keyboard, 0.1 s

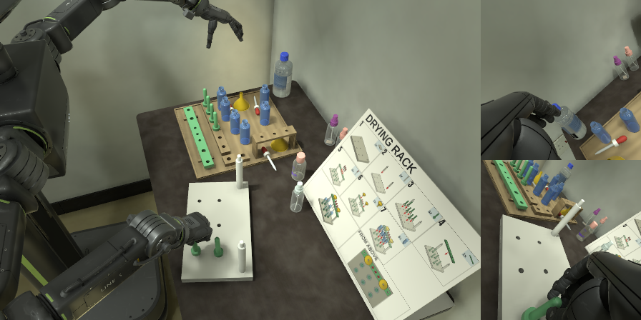R -115 777 448, 0 100 4, 66 -3 75, 3, tips 12 29 104, 20 46 105, 5 42 104, -8 36 47, -18 35 43. L -54 611 1023, 12 99 -6, -97 10 -24, 81, tips 13 10 103, 18 -89 104, 3 -90 105, -11 -90 102, -24 -88 86. Base. Camera 875, -1 75 67, 100 1 0

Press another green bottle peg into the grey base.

R> f2 x3
